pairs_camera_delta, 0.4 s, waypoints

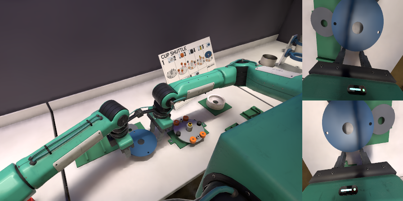R 19 146 712, -14 79 60, -53 -57 63, 45. L -103 191 651, 5 72 69, 53 57 -63, 44. Base. Camera 1471, 0 -77 -64

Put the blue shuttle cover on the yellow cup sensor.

R: position x=-3 y=+5 z=-10 rotation rx=-2.2 ry=+0.8 rz=+0.9 grip=-1 | L: position x=+9 y=-1 z=-1 rotation rx=-0.4 ry=+2.5 rz=-0.7 grip=-1 | base forward=+0 left=+0 turn_left=+0.0
